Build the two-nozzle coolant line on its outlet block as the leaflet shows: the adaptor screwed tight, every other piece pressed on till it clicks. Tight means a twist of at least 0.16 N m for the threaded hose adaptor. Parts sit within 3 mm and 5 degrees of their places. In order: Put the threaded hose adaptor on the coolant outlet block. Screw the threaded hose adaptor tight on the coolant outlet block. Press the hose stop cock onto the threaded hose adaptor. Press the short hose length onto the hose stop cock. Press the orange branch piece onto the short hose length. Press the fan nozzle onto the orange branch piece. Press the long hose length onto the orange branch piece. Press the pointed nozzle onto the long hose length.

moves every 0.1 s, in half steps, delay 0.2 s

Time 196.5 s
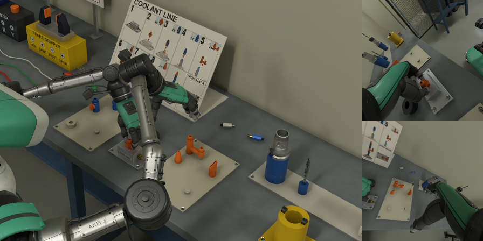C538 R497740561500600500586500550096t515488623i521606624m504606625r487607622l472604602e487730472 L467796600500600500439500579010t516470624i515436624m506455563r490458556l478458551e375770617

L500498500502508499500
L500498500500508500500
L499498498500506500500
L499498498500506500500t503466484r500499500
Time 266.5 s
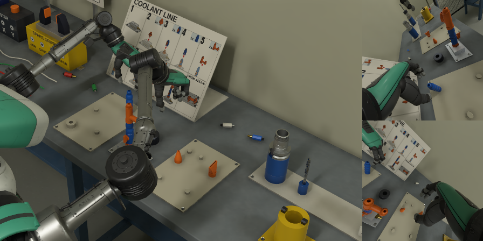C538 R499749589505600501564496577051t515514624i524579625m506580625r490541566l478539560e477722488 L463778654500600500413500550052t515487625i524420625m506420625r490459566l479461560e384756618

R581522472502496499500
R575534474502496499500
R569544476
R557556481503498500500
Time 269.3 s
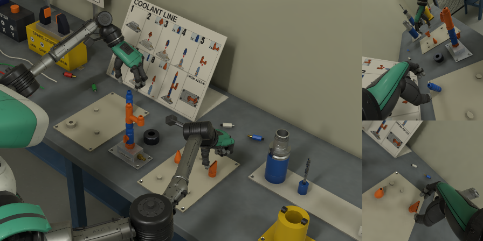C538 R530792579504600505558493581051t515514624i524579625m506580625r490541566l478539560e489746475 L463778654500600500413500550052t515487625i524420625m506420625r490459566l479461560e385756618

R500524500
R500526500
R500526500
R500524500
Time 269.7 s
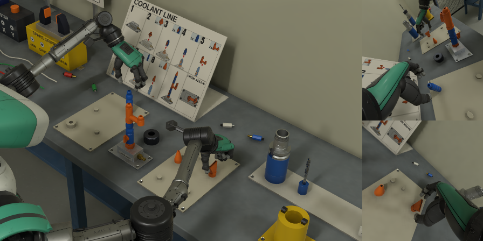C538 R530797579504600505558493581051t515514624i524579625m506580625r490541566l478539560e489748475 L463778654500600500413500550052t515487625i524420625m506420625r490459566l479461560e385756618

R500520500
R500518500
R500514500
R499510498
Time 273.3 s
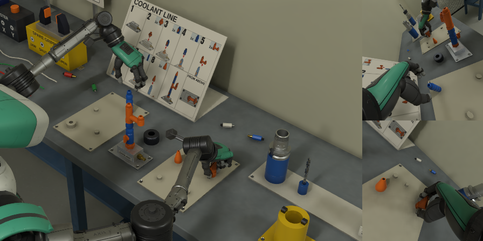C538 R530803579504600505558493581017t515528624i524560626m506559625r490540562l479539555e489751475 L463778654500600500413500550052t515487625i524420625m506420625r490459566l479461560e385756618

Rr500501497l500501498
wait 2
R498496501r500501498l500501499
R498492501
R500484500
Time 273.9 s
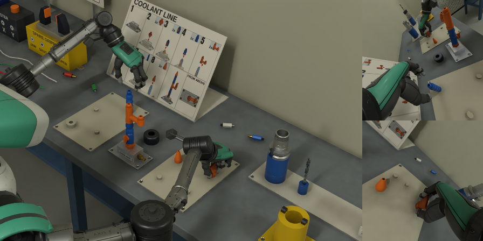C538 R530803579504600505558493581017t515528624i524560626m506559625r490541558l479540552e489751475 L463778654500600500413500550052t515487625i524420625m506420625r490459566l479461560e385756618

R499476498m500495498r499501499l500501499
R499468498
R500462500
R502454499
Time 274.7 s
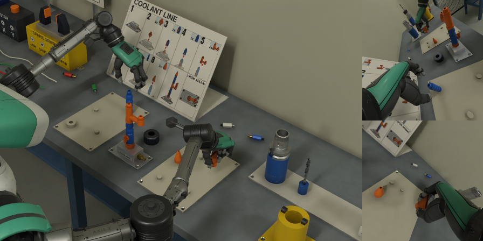C538 R530790579504600506558493581017t515528624i524560626m506559625r489542556l478542551e489745475 L463778654500600500413500550052t515487625i524420625m506420625r490459566l479461560e385756618

R494432499500502500500
R493428501
R491428502498502501500
R484428503498502501500
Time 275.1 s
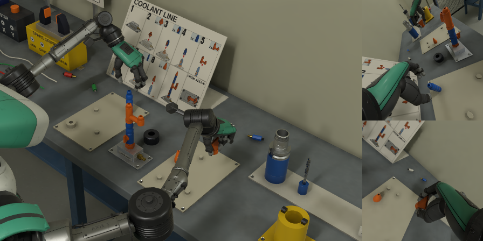C538 R529777578505600506558493581017t515528624i524560626m506559625r489542556l478542551e488739475 L463778654500600500413500550052t515487625i524420625m506420625r490459566l479461560e385756618

R475430505500504500500
R461434509
R450442515500502500500
R439454520500502500500
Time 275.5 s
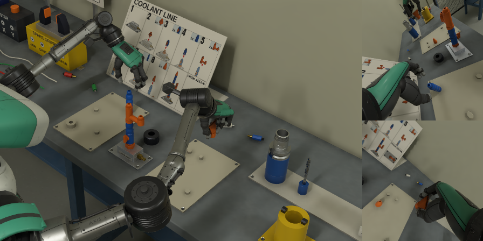C538 R525762579504600505560493580017t515528624i524560626m506559625r489542556l478542551e486732477 L463778654500600500413500550052t515487625i524420625m506420625r490459566l479461560e385756618

R431466521500502500500
R427476519500502500500
R427482519t500513496i498493497m500494497r500501499
R424488519500502500500t501515496i498492497m500493497
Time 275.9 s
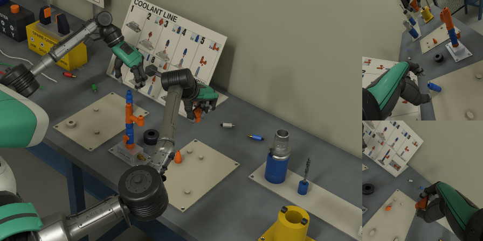C538 R512753584505600505561493579017t515528624i524560626m506559625r489542556l478542551e483727480 L463778654500600500413500550052t515487625i524420625m506420625r490459566l479461560e385756618

R426492520500502500500t501513496m500494497
R430496519498502501500t501513497i499494498m499495498
R433498517498502501500t501512497
R438502516
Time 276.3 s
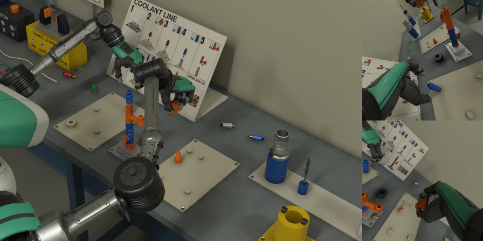C538 R499751587505600506562493578017t515527624i524559625m507559625r490543556l478542551e481724482 L463778654500600500413500550052t515487625i524420625m506420625r490459566l479461560e385756618

R442506515500502500500
R446508514
R452510514501502502500
R462516511
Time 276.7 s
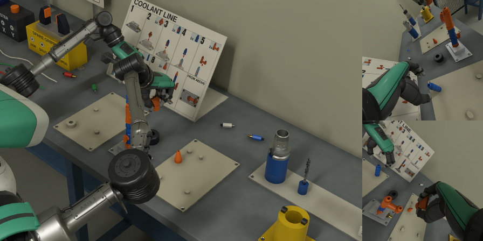C538 R484752591505600505563493577017t515527624i524559625m506559625r490543556l478542551e478722487 L463778654500600500413500550052t515487625i524420625m506420625r490459566l479461560e385756618

R471522509500502500500
R483524504
R491522502
R498516501
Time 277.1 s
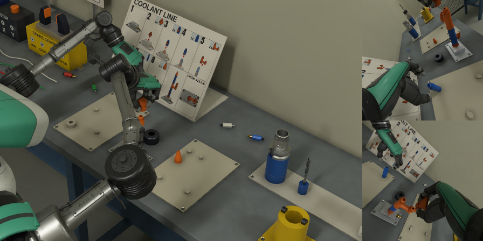C538 R476755594505600505564493576017t515527624i524559625m506559625r490543556l478542551e477723489 L463778654500600500413500550052t515487625i524420625m506420625r490459566l479461560e385756618

R500510500
hold
hold
hold
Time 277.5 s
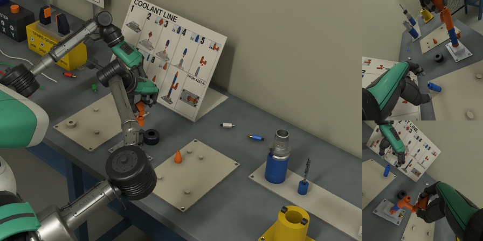C538 R476759594504600505564493576017t515527624i524559625m506559625r490543556l478542551e477724489 L463778654500600500413500550052t515487625i524420625m506420625r490459566l479461560e385756618

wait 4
R500500500t501514497
R502502499i498493498
R502502496498500501500
R502502496m500494497
R502504499498502501500
R500504500
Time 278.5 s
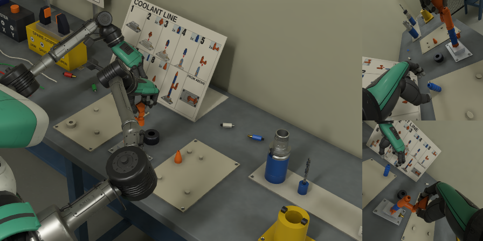C538 R476759594504600505564494576017t515528624i523560625m506559625r490543556l478542551e477724489 L463778654500600500413500550052t515487625i524420625m506420625r490459566l479461560e385756618

R499504498
hold
R502502499
hold
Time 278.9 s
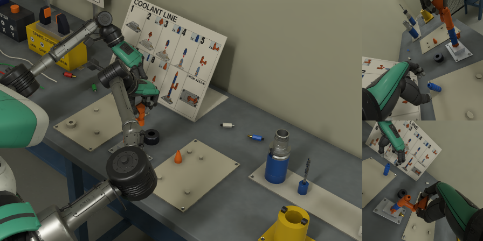C538 R476760593504600504565495576017t515528624i523560626m506559625r490543556l478542551e477724489 L463778654500600500413500550052t515487625i524420625m506420625r490459566l479461560e385756618

R500502500
hold
R499502498
R499502498
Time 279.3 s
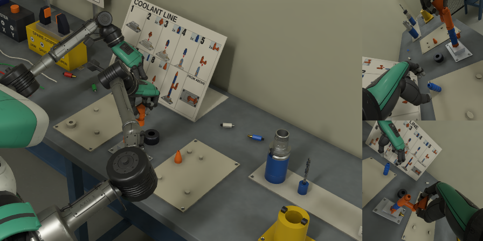C538 R476761593504600504565495576017t515528624i523560626m506559625r490543556l478542551e477724489 L463778654500600500413500550052t515487625i524420625m506420625r490459566l479461560e385756618

R500502500
R500502500
R500504500t500514496m500495498
R500506500
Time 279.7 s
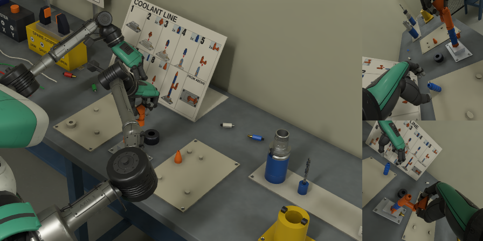C538 R476761593504600504565495576017t515528624i523560626m506559625r490543556l478542551e477724489 L463778654500600500413500550052t515487625i524420625m506420625r490459566l479461560e384756618

hold
R500506500t501516495i499492497m500494498
Rt502518494i499491496m500493497
R499506498t502519494i498490496m500492497
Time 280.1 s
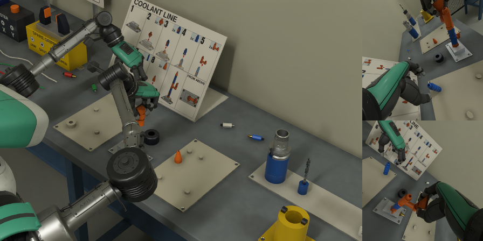C538 R476761593504600504565494576016t514528624i523560626m506559625r490543556l478542551e478725489 L463778654500600500413500550052t515487625i524420625m506420625r490459566l479461560e384756618

R499508498
R502508499i498490497
R502510499
R500510500
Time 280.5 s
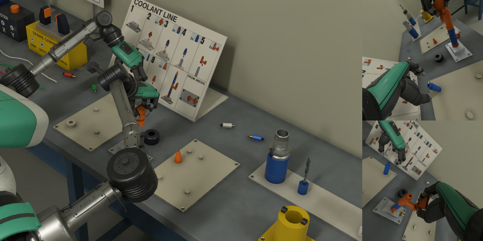C538 R476762593504600504565494576016t514528624i523560625m506559625r490543556l478542551e478725489 L463778654500600500413500550052t515487625i524420625m506420625r490459566l479461560e385756618

R500510500
R500512500
hold
R500514500
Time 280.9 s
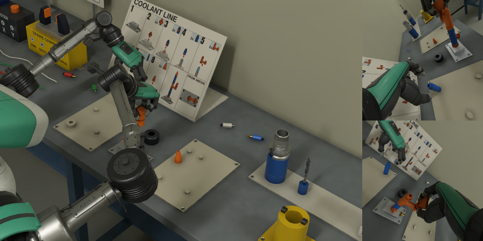C538 R476762593504600505565494576016t514529624i524560625m506559625r490543556l478542551e478725489 L463778654500600500413500550052t515487625i524420625m506420625r490459566l479461560e385756618

hold
R500514500
hold
R500514500
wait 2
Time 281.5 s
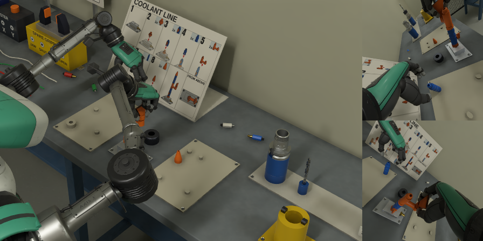C538 R476763593504600505565494576016t514529624i524560625m506559625r490543556l478542551e478725489 L463778653500600500413500550052t515487625i524420625m506420625r490459566l479461560e385756618

Rt503521493i498488496m499490496
R500514500t503522492i498487495m499489495
hold
Rt503522493
R500516500
R503516500
hold
R500516500
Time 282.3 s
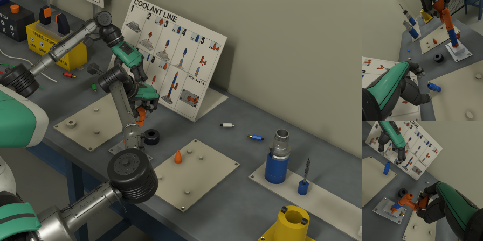C538 R476763593504600505565494576015t514529624i524559625m506559625r490543556l478542551e478725489 L463778653500600500413500550052t515487625i524420625m506420625r490459566l479461560e385756618

hold
R500518500
hold
hold
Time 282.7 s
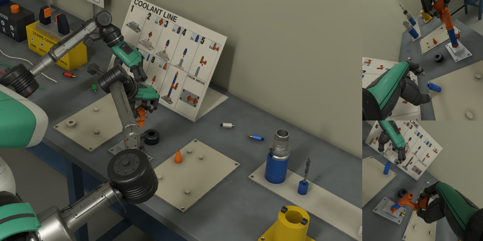C538 R476763593504600505565494576015t514529624i524559625m506559624r490543556l478542551e478725489 L463778653500600500413500550052t515487625i524420625m506420625r490459566l479461560e384756618

hold
Rt504523493m500491497
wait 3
R501518502
R501520502
R500520500
hold
R500516500
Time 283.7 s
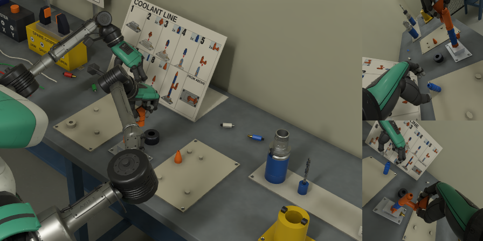C538 R476764593504600505565494576015t515529624i524559625m506559625r490543556l478542551e478726489 L463777653500600500413500550052t515487625i524420625m506420625r490459566l479461560e384756618

hold
R500518500
hold
hold
R500520500
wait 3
R498514501
R498510501
R500508500
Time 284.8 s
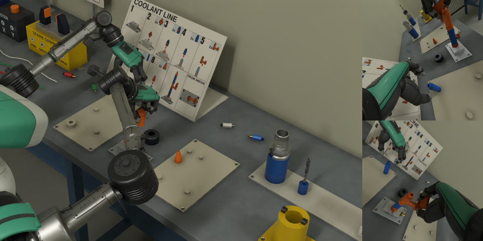C538 R476764593504600505565494576015t515529624i524559625m506559625r490543556l478542551e478726489 L463777653500600500413500550052t515487625i524420625m506420625r490459566l479461560e384756618

R500506500
R500502500
R498500501
R500498500
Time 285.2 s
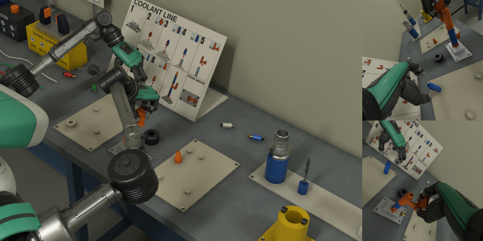C538 R476763593504600505565494576015t515529624i524559625m506559625r490543556l478542551e478725489 L463778654500600500413500550052t515487625i524420625m506420625r490459566l479461560e385756618

R500498500
R500498500t503520493i497489496m500491496
Rt503516495i497491497m500493497
R500498500
hold
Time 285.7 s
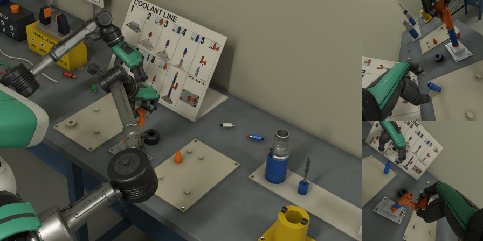C538 R476763593504600504565495576016t515529624i524559625m506559625r490543556l478542551e478725489 L463778654500600500413500550052t515487625i524420625m506420625r490459566l479461560e384756618

hold
hold
R500496500
hold
Rt501518495
R500494497t501520494i499489496m500492496
Rt502522493i498487496m500491496
Rt502524492i498487495m500490495
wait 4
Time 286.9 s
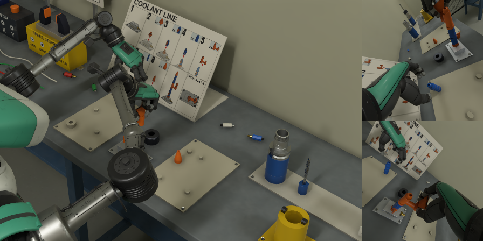C538 R476763593504600504565495576016t515528624i524559625m507559625r490543556l478542551e478725489 L463778654500600500413500550052t515487625i524420625m506420625r490459566l479461560e384756618

hold
hold
R499498498
hold
hold
hold
hold
R499498498
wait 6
Rt503519494i498490497m499492497
Rt501508498i499496499m499497499
Rt500499500i500501500m500501500
hold
Rt500498500i500501500m501502500
Rt500498500i500502500m500502500
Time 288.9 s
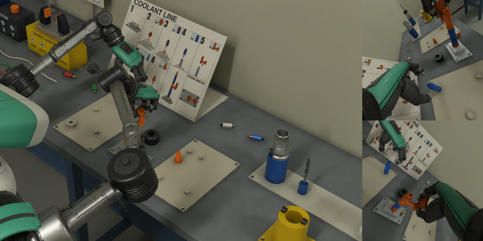C538 R476763593504600504565495576020t515526624i524561626m507561626r490543556l478542551e478725489 L463778654500600500413500550052t515487625i524420625m506420625r490459566l479461560e385756618

Rt500495500i500506500m500506500r500499501l500500501
Rt500491500i500513499m500513499r500498504l500498504
Rt500487500i500516500m500516500l500499503
Rt500488500i500515500m499515500r500499506l501498505
Rt500494500l501500503
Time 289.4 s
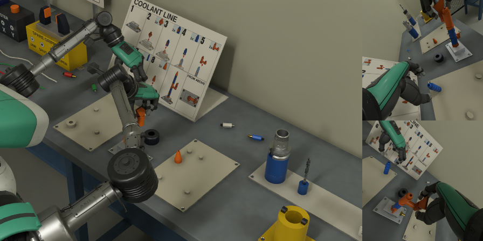C538 R476763593504600504565495576036t515519624i524570625m507571625r490541558l478541553e478725489 L463778654500600500413500550052t515487625i524420625m506420625r490459566l479461560e384756618

Rr500500504l500500503
Rl500500502
Rr500500502
R500500500l501500501
Rl501500501
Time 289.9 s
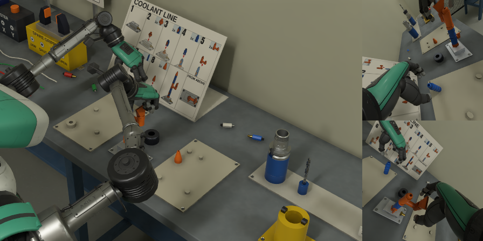C538 R476763593504600504565495576056t515511624i524582626m506583625r490541565l478540558e478725489 L463778654500600500413500550052t515487625i524420625m506420625r490459566l479461560e385756618

Rr500499501
hold
Rl500499501
hold
R500492500
R500486500 L499500498
R500476500 L499502498t500499500m500501500
R499470498 L499504498500498500500i500501500
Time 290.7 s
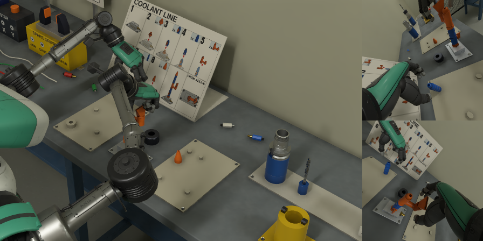C538 R476762593504600504565495576056t515511624i524582626m506583625r490540566l478539560e478725489 L463778654500600500413500550052t515487625i524420625m506420625r490459566l479461560e385756618

R500462500 L500506497t500495500i500502501m500502500r500500499l500500499
R502456499 L500508497t500499500i500501500m500501500l501500500
R502448499500498500500 L502510499500498500500
R504446499 L500512500t500501500
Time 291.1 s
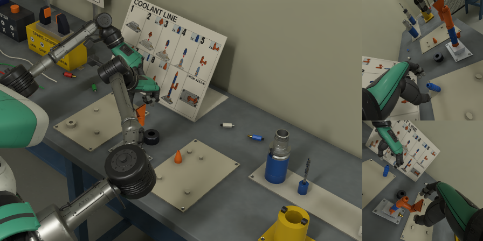C538 R477755593504600504565495576056t515511624i524582626m506583625r490540566l478539560e477723489 L463779653500600500413500549048t515484625i524421626m506421625r490459566l478461559e384757618

R521454500501496504500 L499514498500498500500
R544468500502492506500 L499512498500498500500
R564486499502490506500 L500514500500498500500i500501500m500501500
R574500498502490506500 L502516499500498500500t500499500
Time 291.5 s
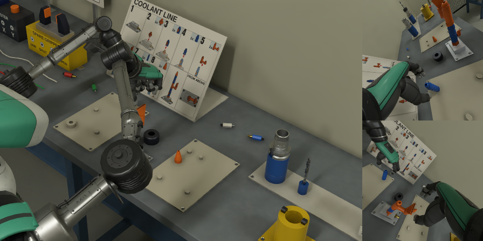C538 R479745593502600504563496577056t515511624i524582626m506583625r490540566l478539560e475719490 L463782653500600500412500548048t515485625i524421625m506421625r490459566l479461559e383758618

R575516500502490509500 L500516500500498500500t500495499i500502500m500502499
R570526499504490507500t500501500 L500514500500498500500t500499500m500501500
R558544498504490507500t501505500i499497500m500497500r500500499l500500499 L499516498500496500500t500497500i500502500m500502500
R548560499502490506500t500502500i500498500m500498500r500501500l501500500 L499516498t500501500i500501500m500501500
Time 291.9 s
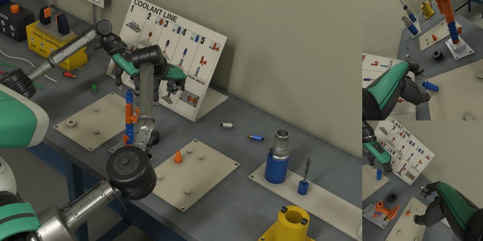C538 R494746593496600506557498582056t515511624i524582626m506583625r490540566l478539560e477723489 L463785653500600500411500546044t515482624i524423625m506423625r490459566l479461559e382760618

R533568499502490506500t500504500i500498500m500498500 L499516498
R520570499504490507500t500509499i500495499m500495499r500501498l500501498 L499516498500498500500t500501500
R512572498504492507500t500501500i500499500m500499500r500499500l500501500 L500514500
R507570499502492506500t500505500i500496500m500496500r500500499l500500499 L500514500500498500500t500499500i500501500
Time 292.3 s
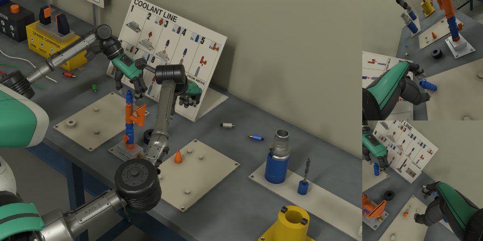C538 R503761593490599507550499587047t515517624i524579625m506579625r490541565l479539559e482734487 L463789653499600500411499545044t515483624i524424625m506424625r490459566l479461559e380763618

R506568501502492506500t500497500i500499500m500499500r500500501l500500501 L500514500500498500500t500496500i500502500m500501500
R503564500502492506500t500499500i500498500m500498500r500500501 L497512500t500499500i500501500
R500556500501492504500t500499500 L497510500500498500500t500497500i500501500
R498548501501494504500t500502500i500498500m500498500 L499508498t500501500
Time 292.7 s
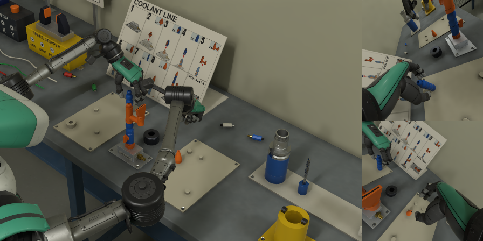C538 R505776593485598508545500589044t515518624i524576625m506576625r490540566l478539559e484742486 L463792653499600500410499543041t515480624i524425625m506425625r490459566l479461559e379764618

R498540501503496503500t500504500 L500508500499498498500
R499534498503496503500t500501500 L500506500t500501500
R499522498t500503500i500498500m500498500 L500504500
R499514498501498502500t500499500i500500501m500499500 L502502499
